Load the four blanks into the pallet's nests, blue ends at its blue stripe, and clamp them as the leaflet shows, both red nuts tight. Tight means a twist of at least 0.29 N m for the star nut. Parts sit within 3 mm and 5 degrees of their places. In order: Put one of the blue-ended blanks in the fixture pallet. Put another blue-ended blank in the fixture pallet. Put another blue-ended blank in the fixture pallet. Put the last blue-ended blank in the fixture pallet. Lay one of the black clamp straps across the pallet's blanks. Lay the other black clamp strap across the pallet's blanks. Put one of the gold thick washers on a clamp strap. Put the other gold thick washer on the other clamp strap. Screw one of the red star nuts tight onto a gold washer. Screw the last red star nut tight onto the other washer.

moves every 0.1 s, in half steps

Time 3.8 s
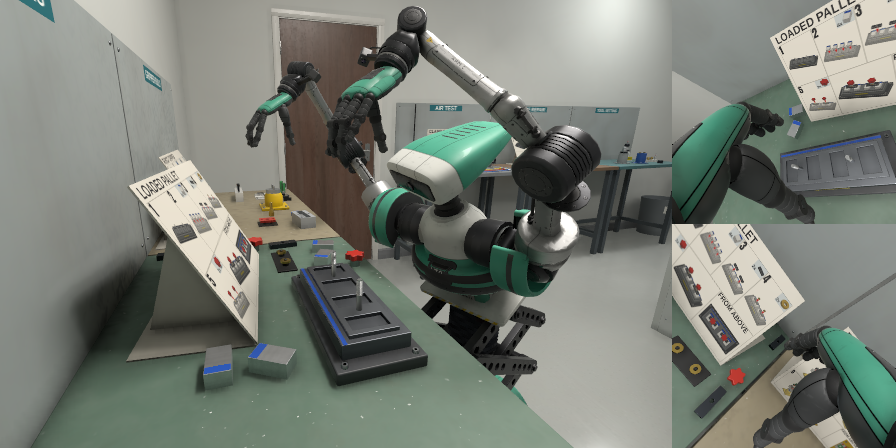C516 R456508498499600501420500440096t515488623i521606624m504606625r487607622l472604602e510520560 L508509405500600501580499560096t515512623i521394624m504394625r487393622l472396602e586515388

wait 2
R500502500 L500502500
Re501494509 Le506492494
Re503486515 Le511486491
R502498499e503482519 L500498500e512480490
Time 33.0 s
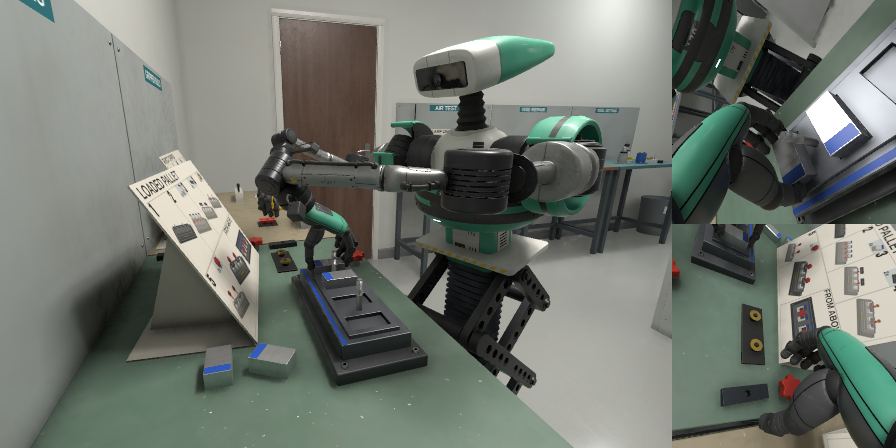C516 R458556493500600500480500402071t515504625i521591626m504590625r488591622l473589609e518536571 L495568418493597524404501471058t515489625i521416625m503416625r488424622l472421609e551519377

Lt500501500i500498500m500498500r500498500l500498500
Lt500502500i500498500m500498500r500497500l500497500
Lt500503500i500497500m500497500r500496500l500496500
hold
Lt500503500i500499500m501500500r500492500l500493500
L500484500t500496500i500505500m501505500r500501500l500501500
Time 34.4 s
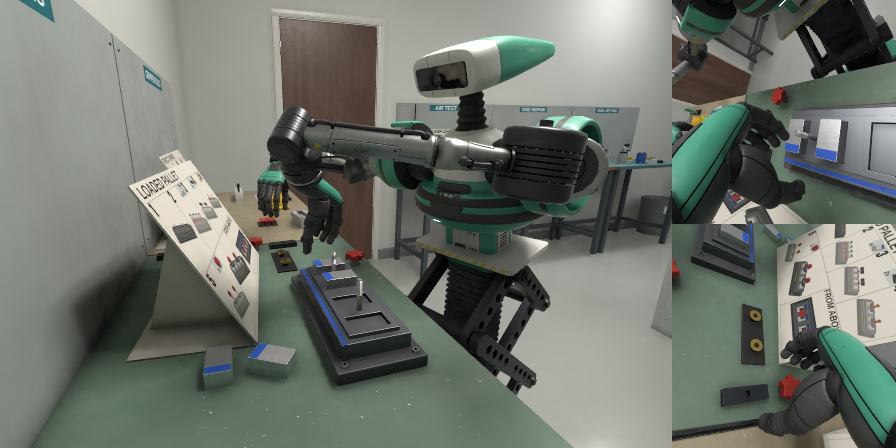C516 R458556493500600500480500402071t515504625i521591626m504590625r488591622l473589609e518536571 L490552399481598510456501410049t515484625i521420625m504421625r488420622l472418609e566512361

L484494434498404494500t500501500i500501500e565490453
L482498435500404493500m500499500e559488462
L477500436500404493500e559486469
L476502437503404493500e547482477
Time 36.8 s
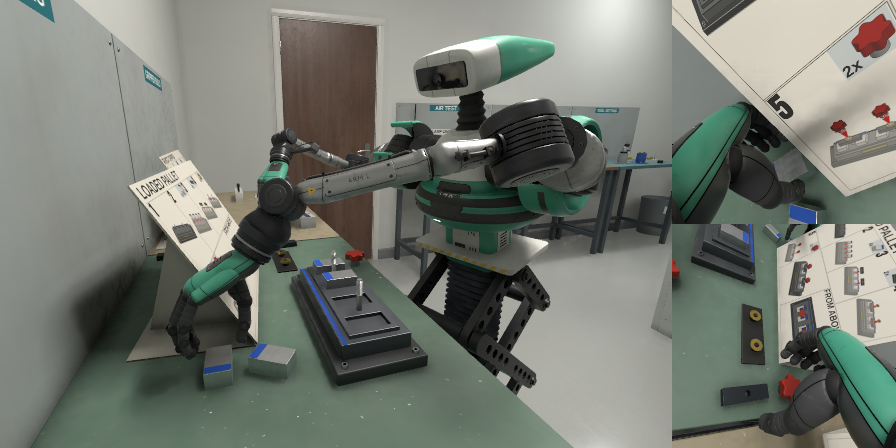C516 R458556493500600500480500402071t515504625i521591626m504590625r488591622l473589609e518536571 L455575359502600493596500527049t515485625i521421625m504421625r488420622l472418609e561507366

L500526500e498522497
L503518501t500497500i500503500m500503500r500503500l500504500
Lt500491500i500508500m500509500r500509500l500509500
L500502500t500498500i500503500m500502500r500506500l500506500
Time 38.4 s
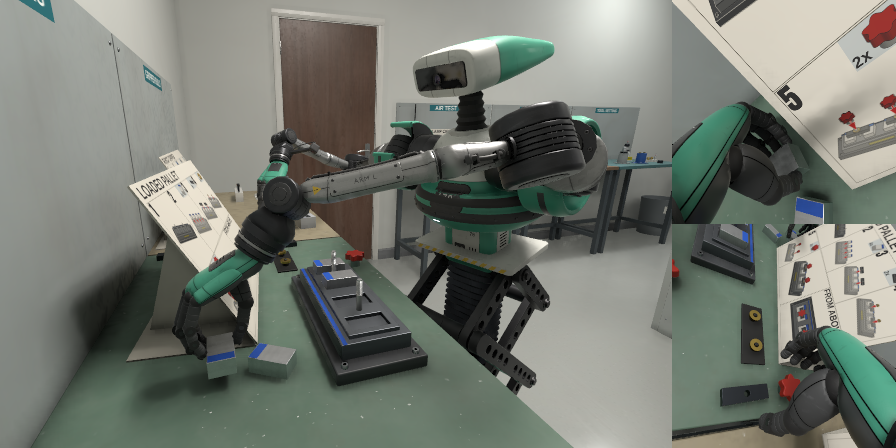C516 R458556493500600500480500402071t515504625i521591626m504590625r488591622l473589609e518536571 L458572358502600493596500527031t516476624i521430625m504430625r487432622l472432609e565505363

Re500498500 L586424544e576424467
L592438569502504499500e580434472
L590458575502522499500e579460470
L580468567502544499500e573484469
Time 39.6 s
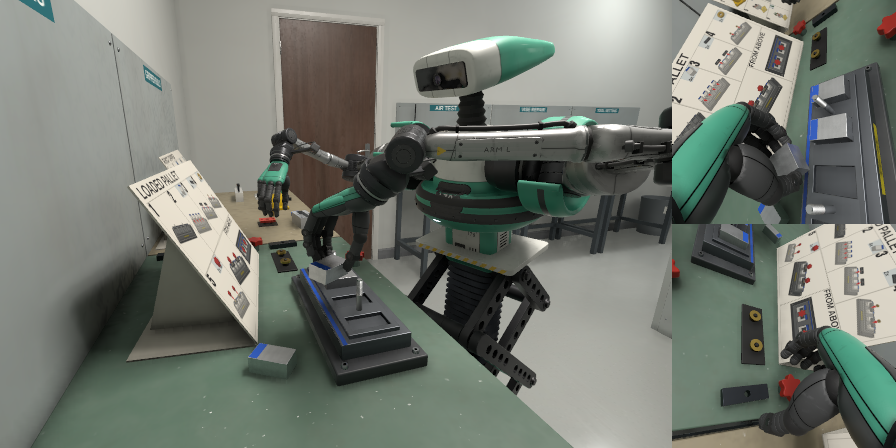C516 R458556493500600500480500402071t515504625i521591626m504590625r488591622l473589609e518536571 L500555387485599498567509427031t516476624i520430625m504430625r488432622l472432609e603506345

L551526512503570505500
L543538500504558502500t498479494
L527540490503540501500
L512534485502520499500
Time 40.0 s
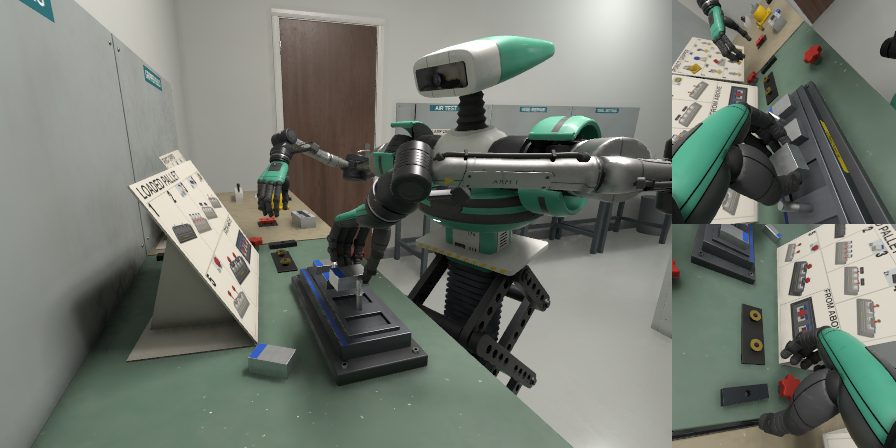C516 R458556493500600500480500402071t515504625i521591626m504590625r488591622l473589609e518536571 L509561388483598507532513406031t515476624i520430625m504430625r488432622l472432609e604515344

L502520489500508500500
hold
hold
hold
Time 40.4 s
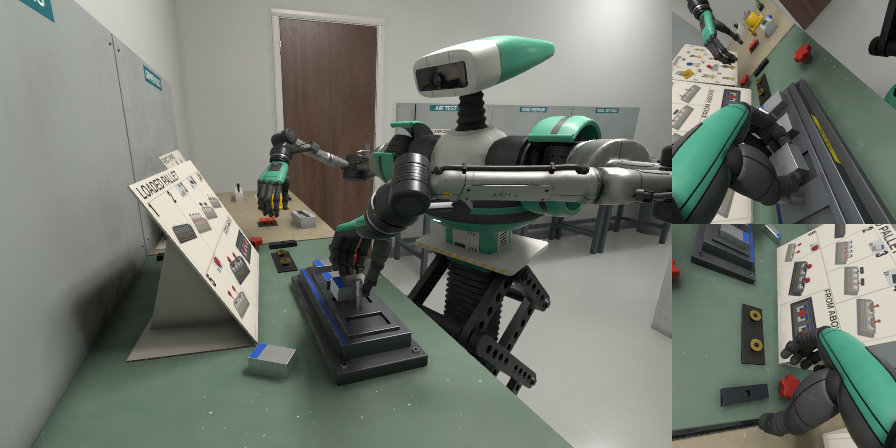C516 R458556493500600500480500402071t515504625i521591626m504590625r488591622l473589609e518536571 L509564386483598508529513405031t515476624i520430625m504430625r488432622l472432609e603516344

L503510498500502500500
L502520496501506502500
L504516495
L505506497t499480495i500512497r500505498
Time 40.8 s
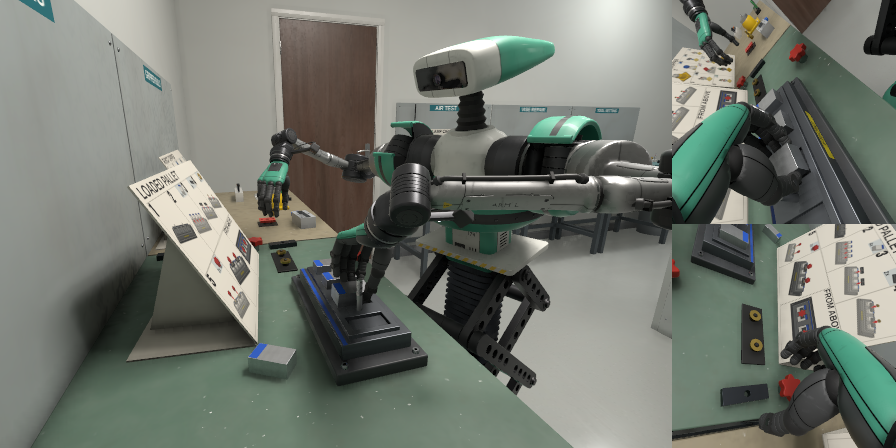C516 R458556493500600500480500402071t515504625i521591626m504590625r488591622l473589609e518536571 L510567386483598509527513405031t515476624i520430625m504430625r488432622l472432609e603518344

L509502496e513494498
L511502495
L506500498494500494500
L501502502488500489500t500480495i500510498r500504499
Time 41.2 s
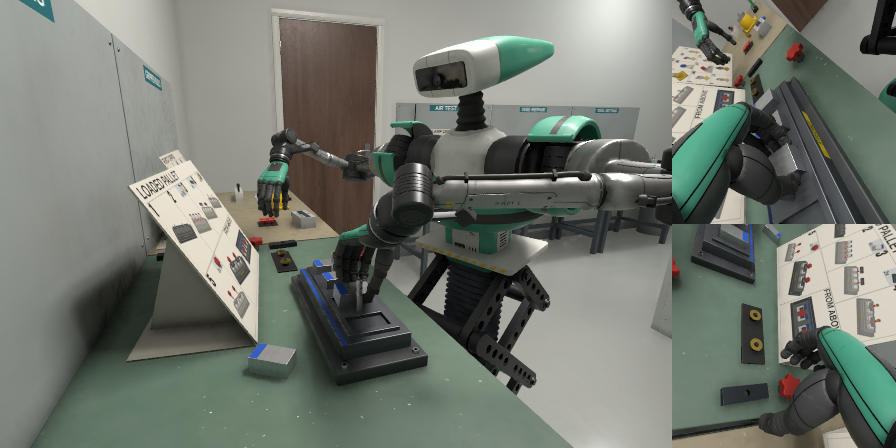C516 R458556494500600500480500402071t515504625i521591626m504590625r488591622l473589609e518536571 L511567385485599506526510404031t514476624i520430625m504430625r487431622l472432609e604517344

L498504501486500485500t501481495
L498504501487500487500t501482495m501505498
L500504500492500491500
L500504500t501484496
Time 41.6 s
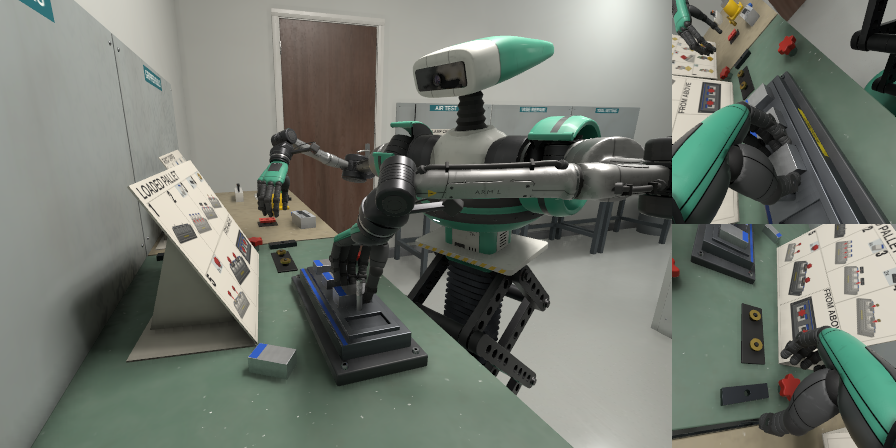C516 R458556493500600500480500402071t515504625i521591626m504590625r488591622l473589609e518536571 L510568386492600500527502404031t514476624i520430625m504430625r487431622l472432609e599514345

L500502500
L498502501t501483495
Lt501482495
hold
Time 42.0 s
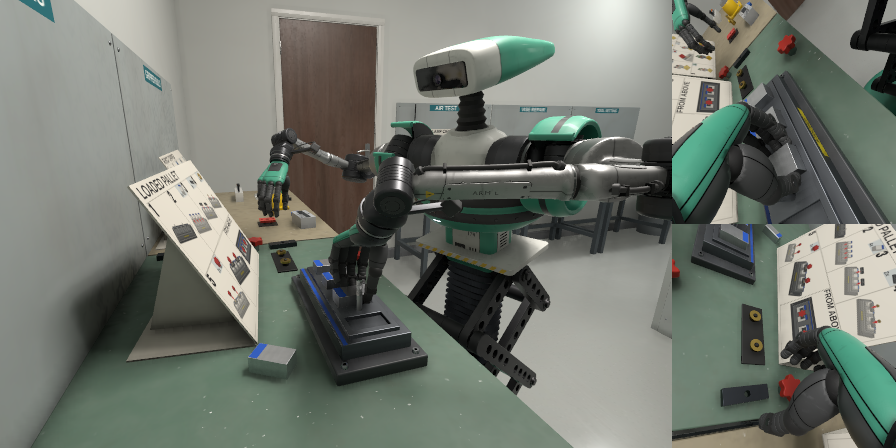C516 R458556493500600500481500402071t515504625i521591626m504590625r488591622l473589609e518536571 L510568386492600499527501404031t514476624i521430625m505430625r487431622l472432609e599514345

Lt501480495i500511497
hold
Lt501485496i500509498m500504499r500503499
Lt500495499i500503500m500501500r500501500
Lt500501500i500499500m500499500r500499500l500499500
Lt500501500i500499500m500499500r500499500l500498500
Lt500502500i500498500m500498500r500498500l500497500
Lt500502500i500498500m500497500r500497500l500497500
Lt500503500i500497500m500497500r500497500l500497500
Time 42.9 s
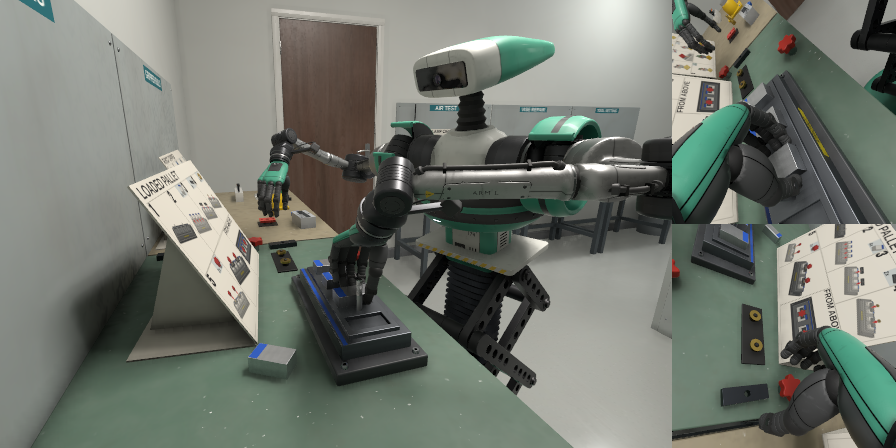C516 R458556493500600500480500402071t515504625i521591626m504590625r488591622l473589609e518536571 L510568386492600499527501404037t514479624i521427626m504427625r487428622l472429609e599514345

Lr500496500l500496500
Ll500494500
hold
L500496500t501502500i500498500m500498500r500498500l500495500
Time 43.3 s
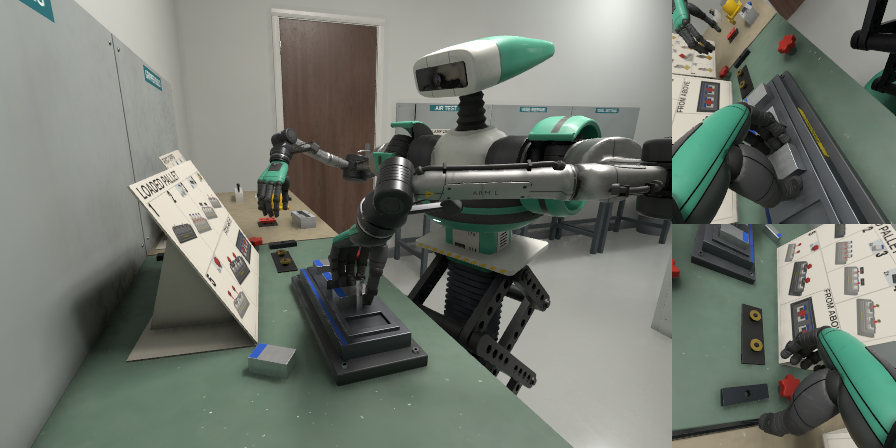C516 R458556493500600500480500402071t515504625i521591626m504590625r488591622l473589609e518536571 L510568386492600499527501404041t514481624i521425626m504425625r487424622l472423609e599514345

L500472500t501508500i500492500m500492500r501492500l501494500
L500442500499494498500t500513500i500487500m500487500r501487500l501487500e504472502
L497422499499474498500t500514500i500487500m500487500r500487500l500488499e516460502
L492416495501450497500t500509500l500492499e527456501
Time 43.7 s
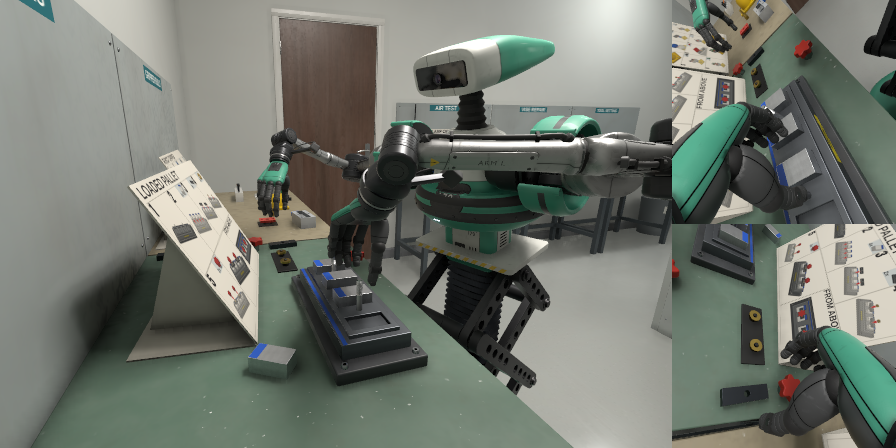C516 R458556493500600500480500402071t515504625i521591626m504590625r488591622l473589609e518535571 L509556386493600498538501408067t515494624i521412626m504412625r488411622l472410609e600509345

L479430485502436496500e521460503
L461450473504430495500l500497499
L448480464504428495500
L442506459504428495500
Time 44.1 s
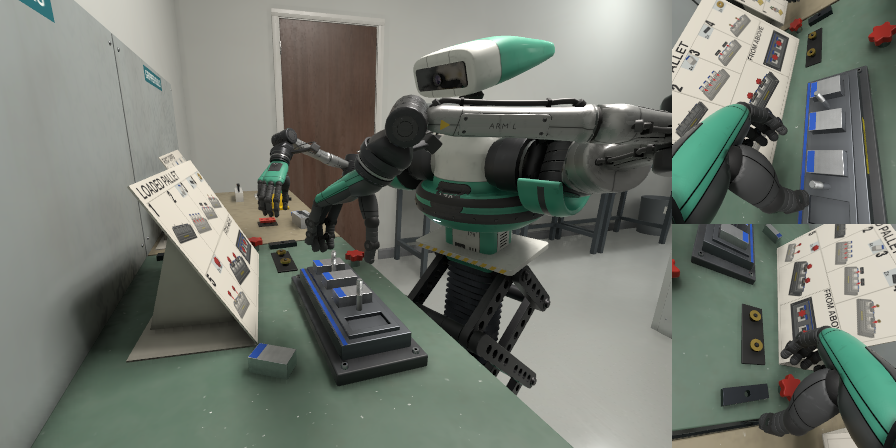C516 R458556493500600500480500402071t515504625i521591626m504590625r488591622l473589609e518536571 L501548380498600498578500438072t515497624i521410626m504410625r487410622l473408608e602503346

L440524456505428497500e478478510
L437536450503434498500
L429548442502454499500
L421560437500476500500
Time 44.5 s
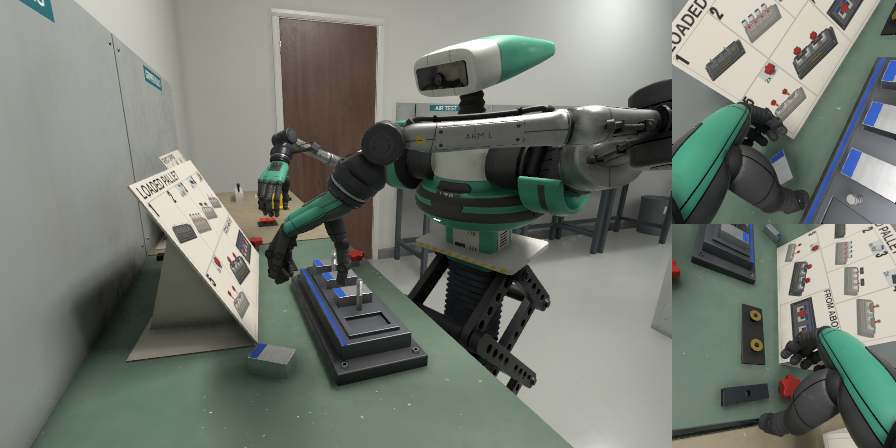C516 R458556493499600500480500402071t515504625i521591626m504590625r488591622l473589609e518535571 L488556369501600501596499473072t515497624i521410626m504410625r487409622l473408608e595500348

L425564439
L436560446e445536514
L456550462e458528513
L476538478
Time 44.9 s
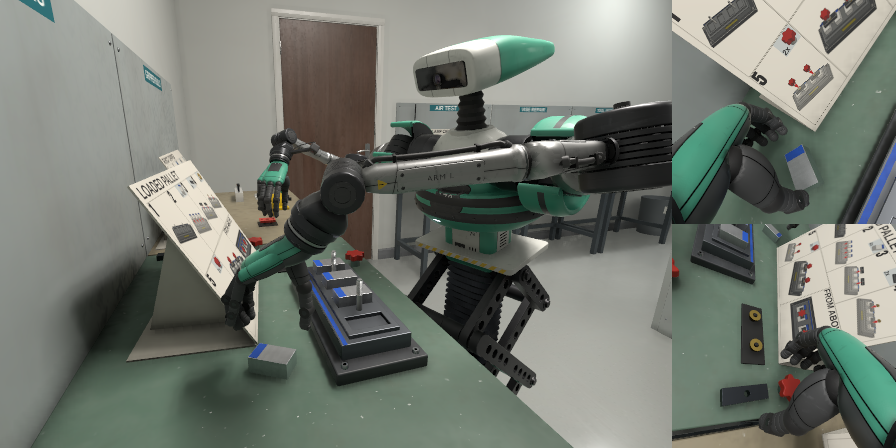C516 R458556493500600500480500402071t515504625i521591626m504590625r488591622l473589609e518536571 L476567359501600501597499474072t515497624i521410626m504410625r487409622l473408608e583507351

L489522490
hold
hold
hold
L502520499
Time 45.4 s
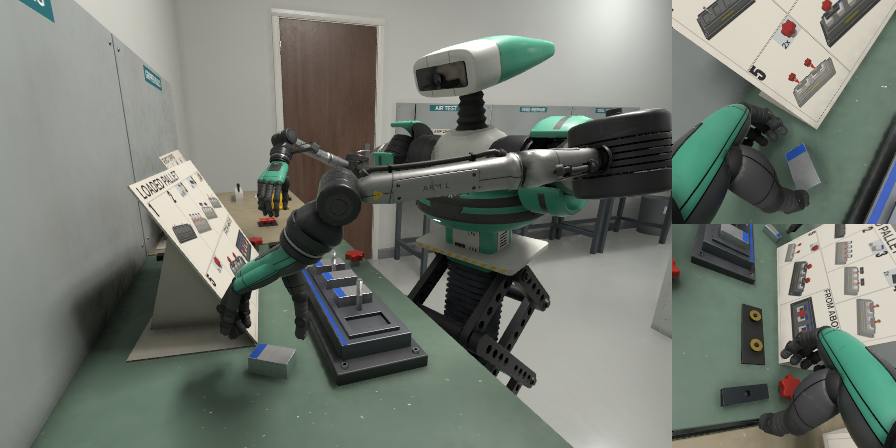C516 R458556493499600500480500402071t515504625i521591626m504590625r488591622l473589609e518536571 L475569358501600500597500474072t515497624i521410626m504410625r487409622l473408608e581509351

L502538499499502503500
L502546499
L500538500
L500528500
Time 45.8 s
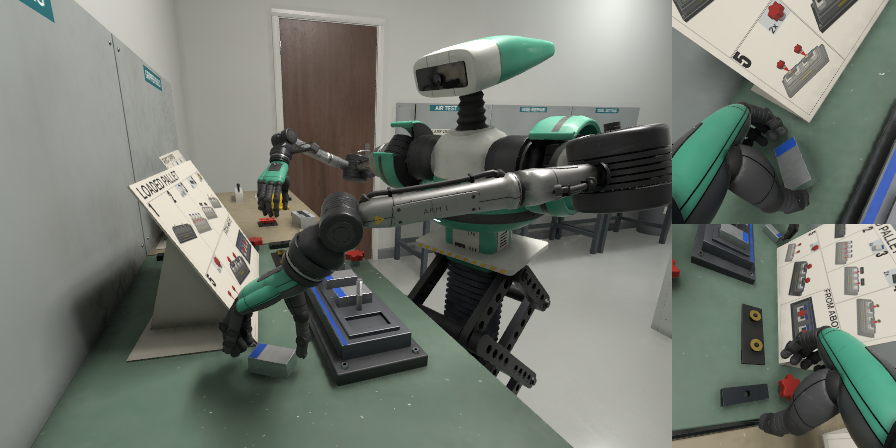C516 R458556493500600500480500402071t515504625i521591626m504590625r488591622l473589609e518536571 L475577358499600500596501473072t515497624i521410626m504410625r487409622l473408608e581513351

L500516500t500497500i500502500m500503500r500502500l500503501
L500508500t500491500i500508500m500508500r500508500l500508501
Lt500498500i501500500m499500500r500506500l500505501
Lt500494500i500502500m500501500r500506500l500504500
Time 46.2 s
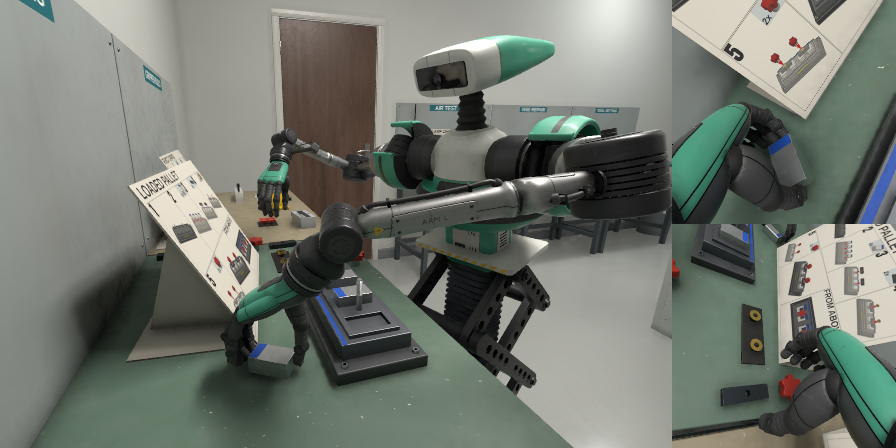C516 R458556493500600500480500402071t515504625i521591626m504590625r488591622l473589609e518536571 L475580358499600500596501473061t515491624i521415626m504415625r487415622l473414609e581515351

Lt500499500i500502500m500502500r500501500
Lt500496500m500505500r500504500l500504500
Lt500501500i500504500m500505500
Li500504500m500504500
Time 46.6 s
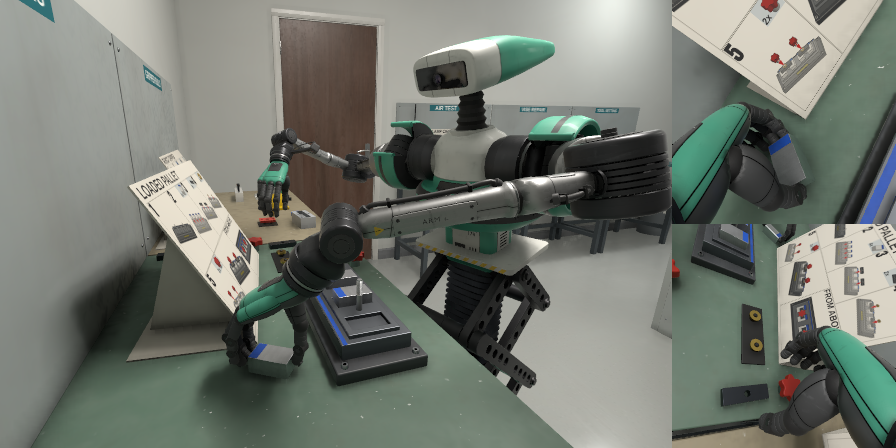C516 R458556493500600500480500402071t515504625i521591626m504590625r488591622l473589609e518536571 L475580358499600500596501473058t515490624i521417626m504417625r487419622l473418609e581515351

Lt500498500i500501500m500501500r500503500l500502500
Lt500491500i500502500
Lt501485499i500504500m500501500
Lt501485499i500506500m500502500
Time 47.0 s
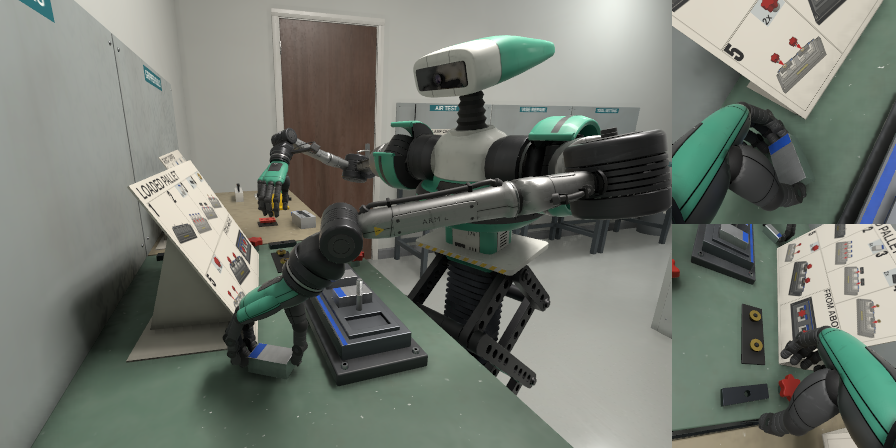C516 R458556493500600500480500402071t515504625i521591626m504590625r488591622l473589609e518536571 L475580358499600500596501473056t515488624i521417626m504417626r487422622l473419609e581515351

L501494502500498500500i500508499m500505499r500501500l500501500
L506470501500494500500i500509499m500506499r500502500l500502500e506476498
L514442503498488501500t500488499e521454496
L541424512495474503500
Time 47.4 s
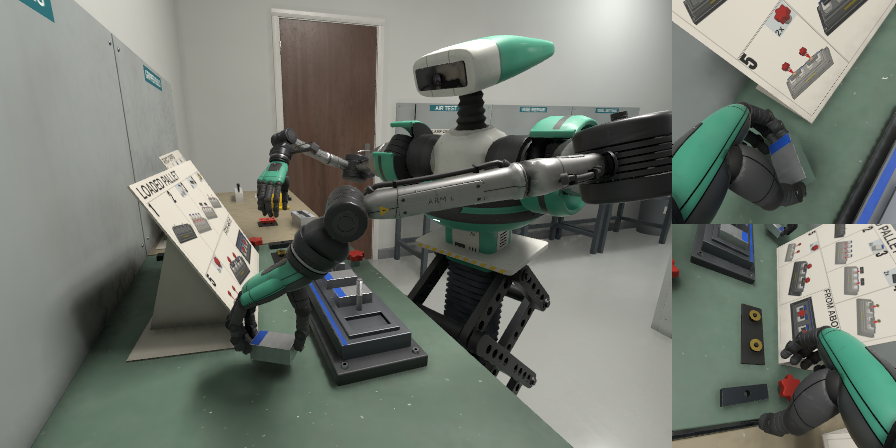C516 R458556493500600500480500402071t515504625i521591626m504590625r488591622l473589609e518536571 L477572358499600499598501480055t515488625i521418625m504417625r487423622l473421609e583510350

L570424524490458507500
L595442532487450506500e590424492
L601460534484448505500e586456492
L597480532486452504500e568480494
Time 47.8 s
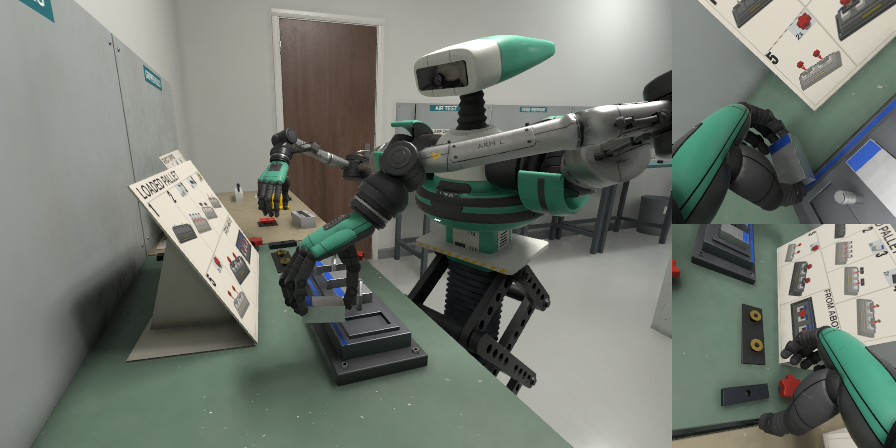C516 R458556493500600500481500402071t515504625i521591626m504590625r488591622l473589609e518535571 L496561364496599489599506514055t515488625i521418625m504417625r487424622l473421609e600496348

L591494529491460504500e557490496
L572508522496476501500
L550518515498488497500
L526512507
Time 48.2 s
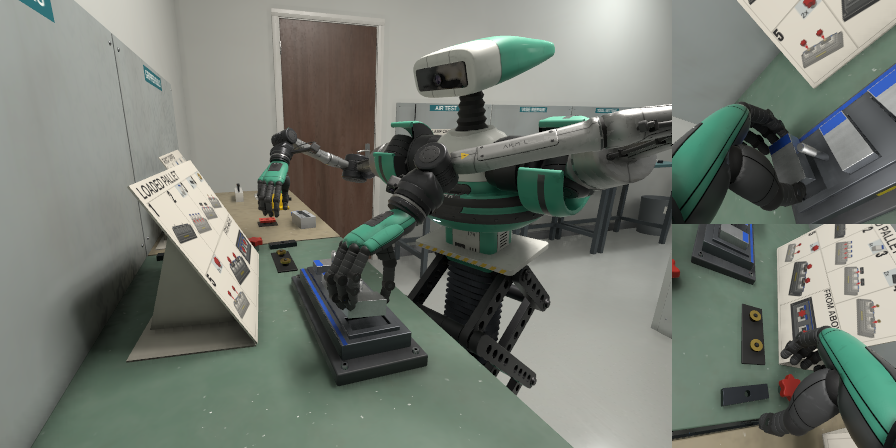C516 R458556493500600500481500402071t515504625i521591626m504590625r488591622l473589609e518536571 L509563368497599485595507529055t515488625i521418625m504417625r487424622l473421609e610496347

L509506503
hold
hold
L500510500497502499500
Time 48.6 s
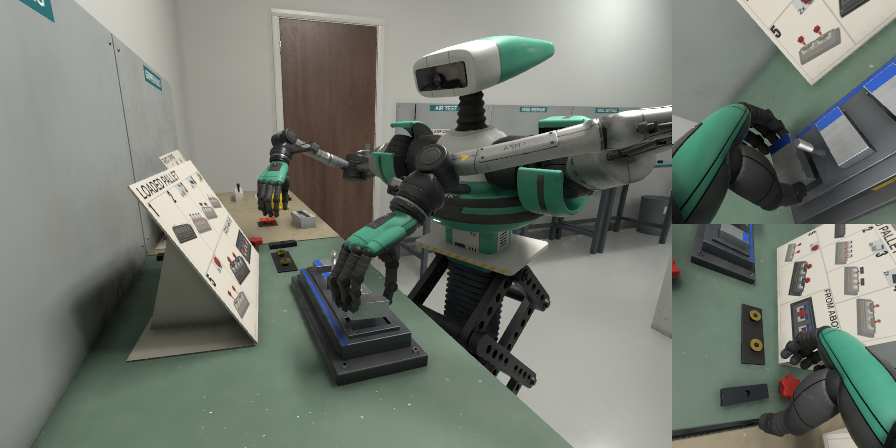C516 R458556493500600500481500402071t515504625i521591626m504590625r488591622l473589609e518536571 L510564369498599485596506529055t515488625i521418625m504417625r487424622l473421609e610496347

L503518501496504501500
L504516502
L503508505
L504502509
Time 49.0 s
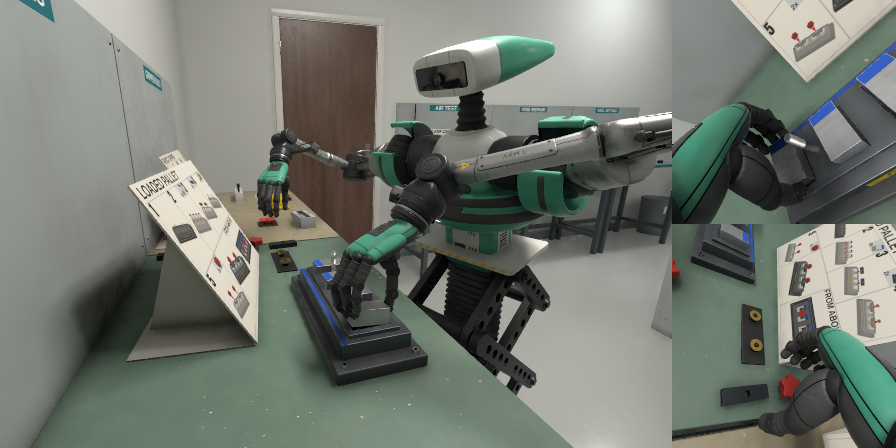C516 R458556493500600500480500402071t515504625i521591626m504590625r488591622l473589609e518536571 L510567369497599483596507527055t515488625i521418625m504417625r487424622l473421609e610497347

L505500511
L503500505509500499500
L503502498517500496500
L501504494521500496500
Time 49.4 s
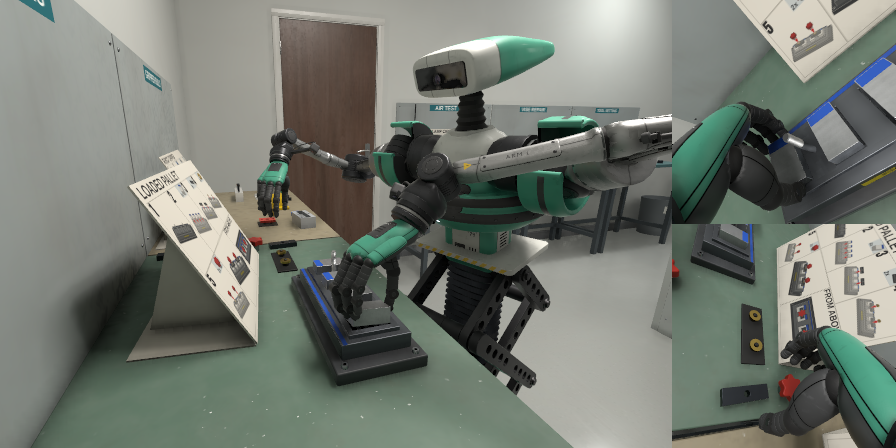C516 R458556493500600500480500402071t515504625i521591626m504590625r488591622l473589609e518536571 L511567370499600490596504528055t515487625i521417625m504417625r487424622l473421609e611498346

L501504494521500496500
L502504496
L501504497
L499502498502500499500
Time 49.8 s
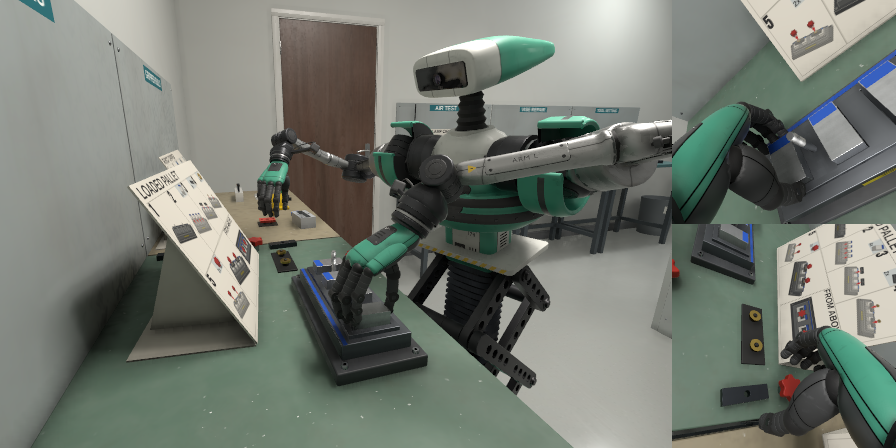C516 R458556493500600500480500402071t515504625i521591626m504590625r488591622l473589609e518536571 L510568369500600498596501528055t515488625i521417625m504417625r487424622l473421609e612499346

L499502498
hold
hold
hold
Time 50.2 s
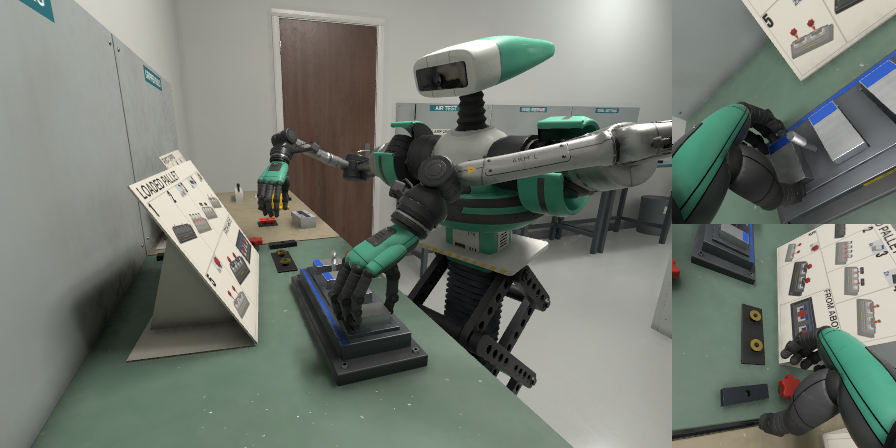C516 R458556493500600500480500402071t515504625i521591626m504590625r488591622l473589609e518536571 L510568369500600498596500528055t515488625i521418625m504417625r487424622l473421609e612499346

Rt500499500
Rt500496500i501504500m500503500r500493499l500502499
Rt500490500i501508501m501508501r500469490l502484502
Rt500487499i502513499m502513500r502452466l506458489
Rt500488498i502508499m502513500r503459450l506451463
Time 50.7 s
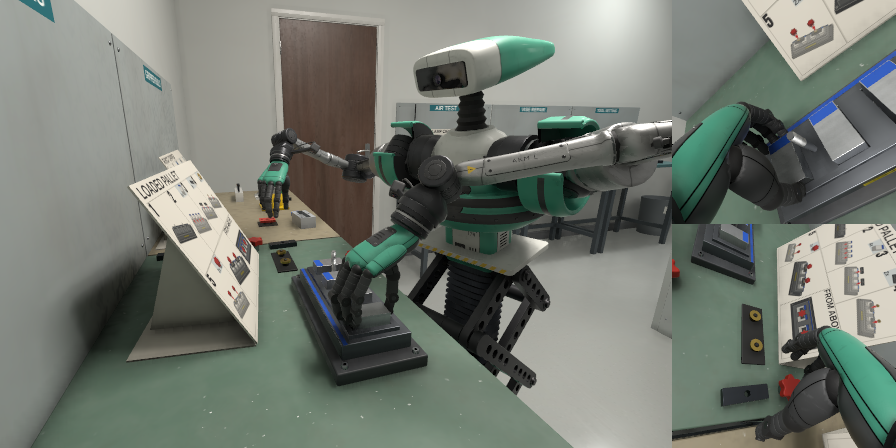C516 R458556493500600500480500402093t515492624i523601626m505601626r488550600l478556608e518536571 L510568369500600498596500528055t515488625i521418625m504417625r487424622l473421609e612499346

Ri502506498r502480460l503470449
Rl500495462
Rl499504485
Ri500501500r500500498l500501496
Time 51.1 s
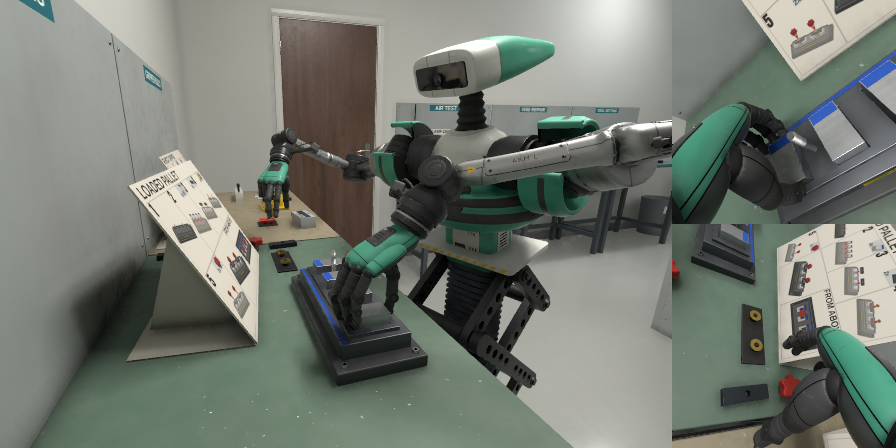C516 R458556493499600500480500402096t515488623i524605624m506606626r490540570l478539562e518536571 L510568369500600498596500528055t515488625i521418625m504417625r487424622l473421609e612499346

Rr500500498
Rr500500498
Rr500500498l500500499
R500504500500498500500t500505501i500495501m500494499r500501497 Lt501494500i500504500m500503500
R500510500500494500500t500511501i500489501m500489499 Lt500501500i500501500m500501500
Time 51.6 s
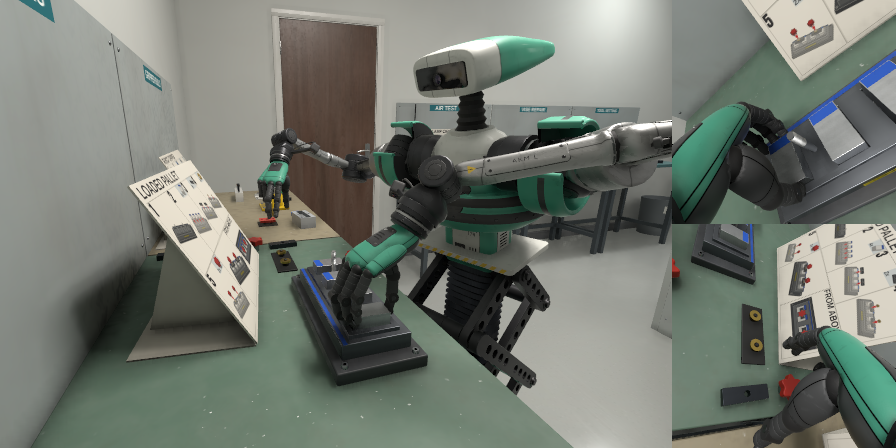C516 R458556493499600500481500402096t515489623i524604625m506605626r490540567l478539560e518536571 L510568369500600498596500528056t515488625i521417625m504417626r487424622l473421609e612499346

R500516500500486500500t500511501i500488501m500489500 L502482499i500499500m500499500r500499500l500499500e507488503
R502518499500480500500t500513500i500488500m500488500 L503452498t500501500i500498500m500498500r500498500l500498500e513480506
R503518501500476500500t500513500i500489500m500487500 L523428485t500501500i500497500m500497500r500497500l500497500e542484506
R501520502500476500500t500513500i500489500m500488500 L555418460t500505500i500495500m500495500r500492500l500492500
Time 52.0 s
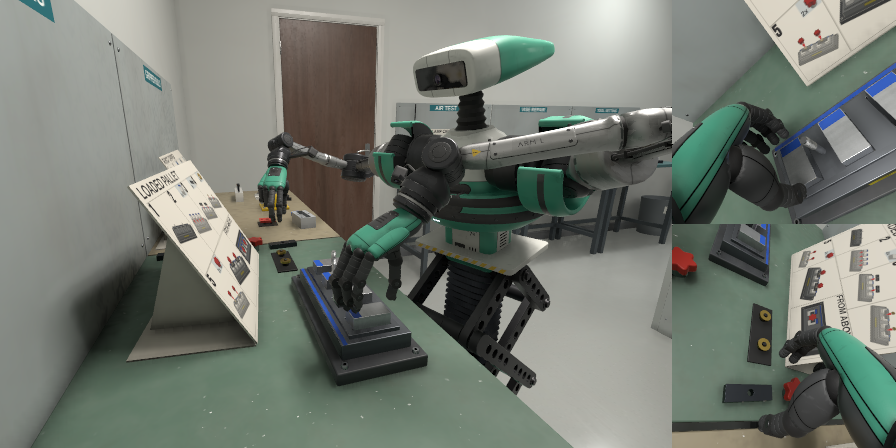C516 R458560493500600500494500400069t515505624i524588626m506589625r490541566l478539560e516535570 L512560367500600498596500528059t515490625i521415625m504415626r487422622l473420609e616497347

R503518501500476500500t500514500i500489500m500488500 L583424437t500507500i500494500m500494500r500487500l500490500
R502516499500474500500t500512500i500489500m500488500 L598434424503500501500i500496500
R502516499500474500500t500502500i500499500m500498500 L608450420
R500516500500474500500t501514498i499493499m500493499r500500498l501500498 L610460416503500498500l500498499
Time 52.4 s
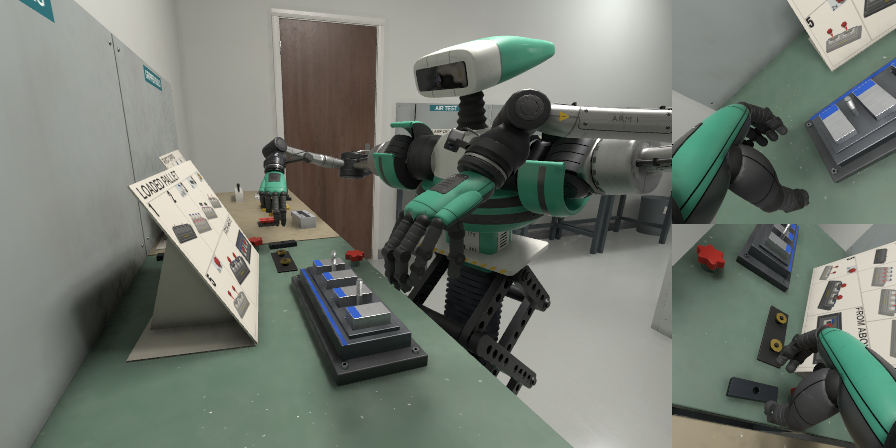C516 R458564493500600500512500401043t515518624i524576626m506576625r490541566l478539560e514533569 L531546353499600499596501529071t515496625i521410625m504410626r487409622l472410609e639507349

R500518500500474500500t500501500i500496500m500497500r500499500l501500500 L605470420503502498500l500498499
R500520500500474500500t500503500r500500501 L597480425
R500520500500476500500t501508499i500495499m500495499r501500500l500501500 L578492440
R500518500500480500500t500499500i500499500m500499500r500500501l500500501 L555504457
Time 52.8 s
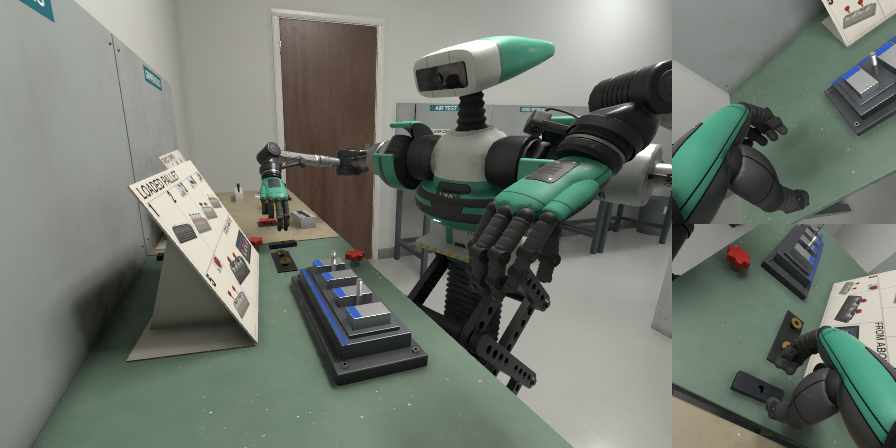C516 R459568493500600500530500405034t515523624i524572625m506572625r490540566l479539559e510530568 L550542338499600501596501528072t515497625i521410625m504409626r487409622l472408608e654520356

R498518501500486500500 L533508474
R500516500500492500500 L514504489
R500510500i500501500
R500504500l500500499
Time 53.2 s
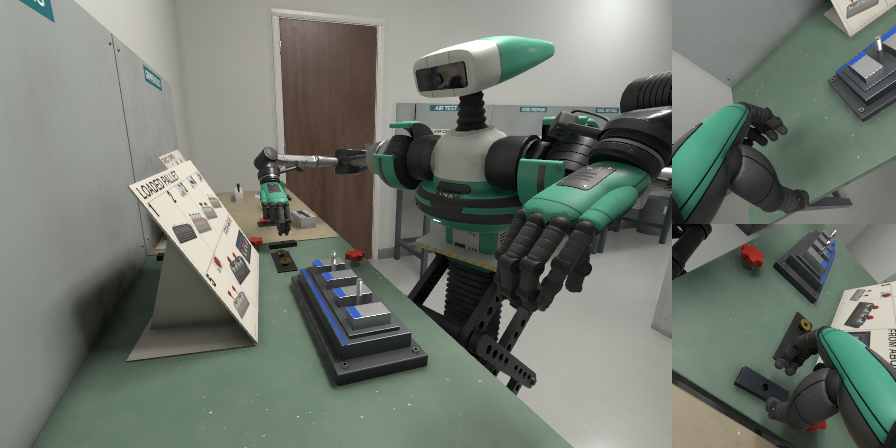C516 R458571493500600500537500407035t515521624i524572625m506572625r490540567l479539560e509529568 L554543335499600501596500528072t515497625i521410625m504409626r487409622l472408608e656523357

Rr500500499
hold
hold
R502518499500498500500
R503536498
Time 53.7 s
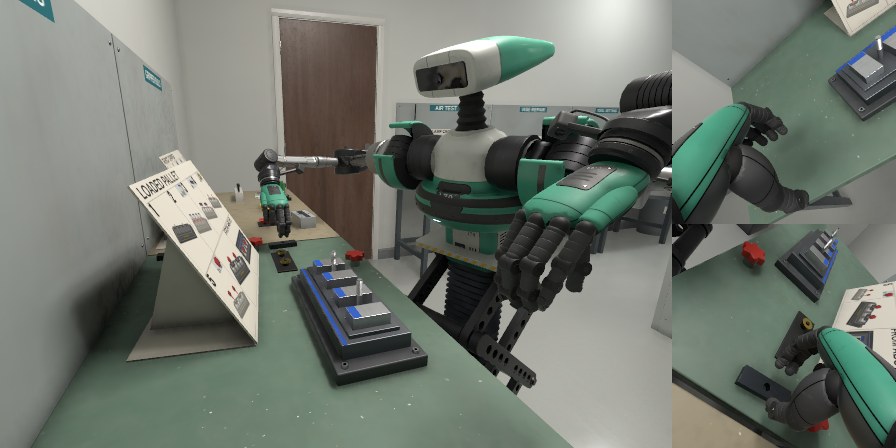C516 R459573493500600500538500407036t515521624i524572625m506572625r490540566l478539559e509529568 L554543335500600501596500528072t515497625i521410625m504409626r487409622l472408608e656523357

R503542498
R502534499
R500524500
R500516500t500502500i500497500m500498500
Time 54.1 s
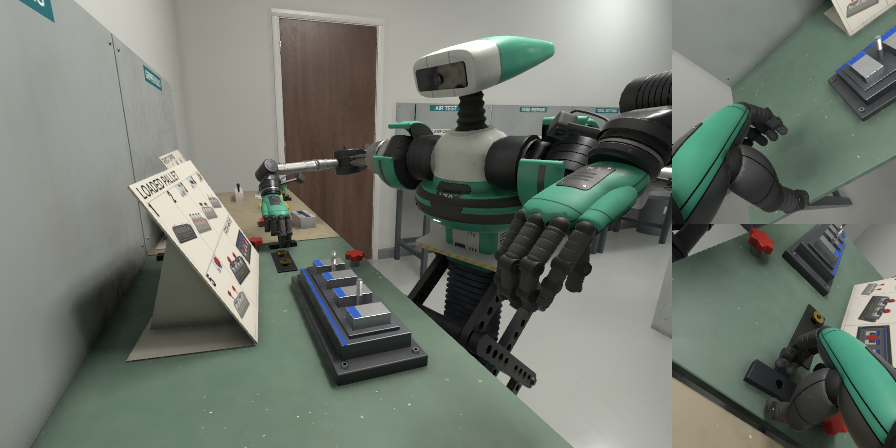C516 R459580493500600500538500407036t515521624i524572625m506572625r490540566l478539559e509529568 L554543335500600501596500528072t515497625i521410625m504409626r487409622l472408608e656523357

Rt500507500i500492500m500492500e501494502
Rt500511500i500488500m500489500
Rt500505500i500498500m500496500
Rt501509498i499496498m500497498r500500499
Rt502521492i498490496m500492495r500500497l501501498
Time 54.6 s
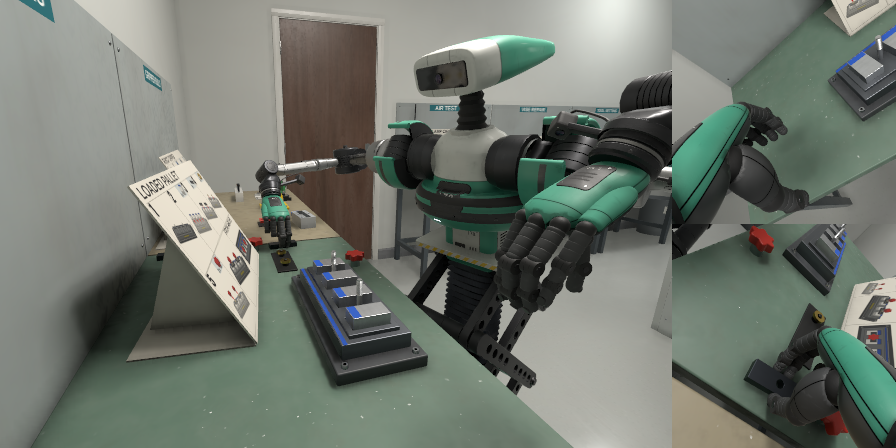C516 R459580492500600500538500407023t515527624i524566625m506565625r490540566l478539559e509528568 L554543335500600501596500528072t515497625i521410625m504409626r487409622l472408608e656522357

Rt504532486i498484494m499485493
Rr500500497l501501497
R502494499t503530488i498483495m499484494r500500497
R505468492500502500500i498483494l500500498
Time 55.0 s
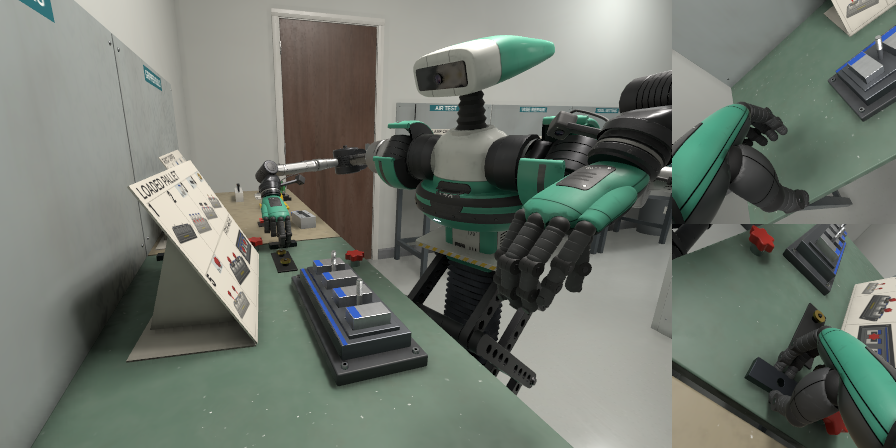C516 R459580493500600500538500407020t515530623i524565625m505565624r490540562l479540556e509528568 L554543335500600501596500528072t515497625i521410625m504409626r487409622l472408608e656522357

R510440479500506500500r500500497l500500498
R523424447500520500500l500500498
R535422415502534499500
R544430392501544497500t503531487m500485493r500501497l500501498
